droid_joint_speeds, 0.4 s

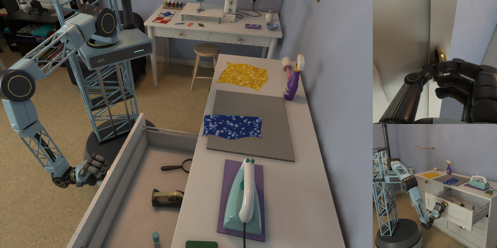R joints 60 95 15 85 -105 -100 4, 616 -227 137, 65 65 41, -29 -29 91, 0, tips 0 3 175, 30 14 133, 0 14 132, -30 14 132. Torso joints 541. Camera 1306 -297 978, -62 41 -68, 54 84 1

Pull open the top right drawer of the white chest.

[0.07, 0.12, -0.01, -0.16, -0.09, -0.03, 0.05, 1.00, 0.000, -0.014, 0.006, 0.000, 0.000, 0.000, 0.000, 0.000, 0.000, 0.000, 0.000, 0.000, 0.000]
